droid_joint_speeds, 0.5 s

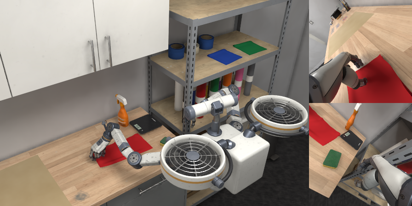R joints 115 41 -76 140 88 -99 96, 317 -71 1060, 0 0 -100, 100 5 0, 32, tips 15 24 125, 23 70 126, 6 70 125, -10 40 66, -22 39 60. L joints 64 48 -41 65 23 -103 80, 517 473 929, 1 -1 -100, -9 -100 1, 41, tips 15 -19 124, 24 -75 126, 6 -75 125, -10 -40 66, -21 -39 59. Torso joints 530. Camera -921 1076 2326, 68 -48 -55, -58 -81 0

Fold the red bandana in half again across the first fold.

[0.00, 0.00, 0.00, -0.01, 0.00, 0.00, 0.00, 0.67, 0.000, 0.000, 0.000, 0.000, 0.000, 0.000, 0.000, 0.000, 0.000, 0.000, 0.000, 0.000, 0.000, 0.000, 0.000, -0.03, -0.01, 0.00, -0.02, 0.00, 0.04, 0.02, 0.56, 0.000, 0.000, 0.000, 0.000, 0.000, 0.000, 0.000, 0.000, 0.000, 0.000, 0.000, 0.000, 0.000, 0.000, 0.000, 0.000]
